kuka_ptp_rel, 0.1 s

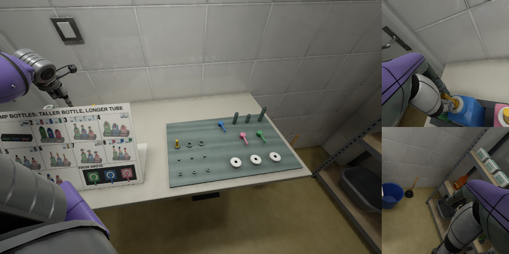R joints 97 84 -41 109 -95 89 -157, 439 -399 408, 0 0 -100, 100 0 0, 96, tips 15 -12 123, 21 106 124, 4 106 125, -13 107 122. L joints 115 111 -103 83 55 -60 68, 232 761 182, 2 2 -100, -11 -99 -2, 0, tips 15 -37 124, 16 -58 125, 7 -44 64, -11 -42 58. Torso joints 468. Base. Head 37 46. Camera 133 49 557, 56 42 -72, 60 -80 0

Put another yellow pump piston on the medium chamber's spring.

L: PTP_REL {A1 -0.14, A2 -0.15, A3 -0.63, A4 -0.18, A5 -0.04, A6 0.64, A7 0.45}
